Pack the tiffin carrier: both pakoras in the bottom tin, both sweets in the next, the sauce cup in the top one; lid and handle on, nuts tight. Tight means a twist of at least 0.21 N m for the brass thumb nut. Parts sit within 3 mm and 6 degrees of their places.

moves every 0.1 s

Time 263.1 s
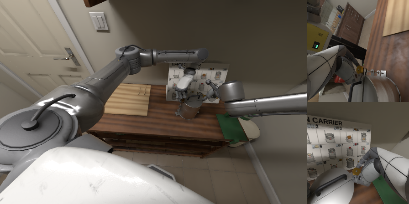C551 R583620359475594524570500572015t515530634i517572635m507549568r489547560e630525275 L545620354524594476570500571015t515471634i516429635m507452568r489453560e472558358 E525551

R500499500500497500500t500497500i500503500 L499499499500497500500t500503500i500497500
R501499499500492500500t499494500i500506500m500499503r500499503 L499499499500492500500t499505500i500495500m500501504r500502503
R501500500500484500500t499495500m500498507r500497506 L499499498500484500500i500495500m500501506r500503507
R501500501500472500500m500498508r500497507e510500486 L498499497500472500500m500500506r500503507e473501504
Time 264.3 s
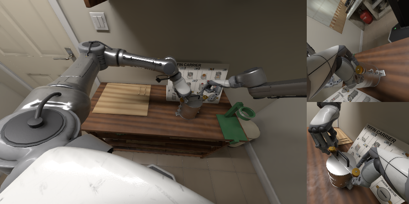C551 R583619360473594480440499580023t514523634i517578635m507547580r489543571e626525280 L545620354525595521440498580022t514476634i516422635m507453580r489457571e435553359 E525551

R498500500499459500500e478544530 L502498495500459498500e481528493
R499500499499470500500 L502498495500470497500e490531494
R499499499499486500500 Le496519496
L500499498501496499500
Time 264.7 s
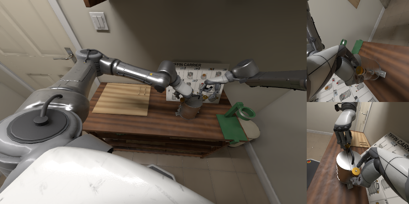C551 R583620360483594470413500548023t514523634i517578635m507547580r489543571e620536288 L545620353516594529413500549022t514476634i516422635m507453580r489457571e429562357 E525551

hold
hold
hold
Ri499501500 Lt500501500
